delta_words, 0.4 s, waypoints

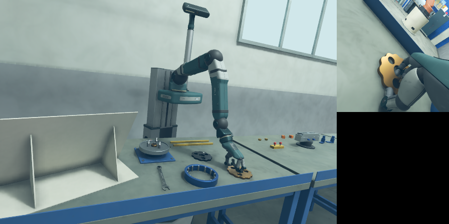R 362 408 807, -1 100 -1, 49 0 -87, 19, tips 17 23 107, 17 70 107, 6 44 67. Base. Camera 404, 2 18 98, 100 -10 0

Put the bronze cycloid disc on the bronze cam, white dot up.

R left 1 up 18 tipaway 9 tipleft 5 close 15t502516494i503483493m500501496 B500500500
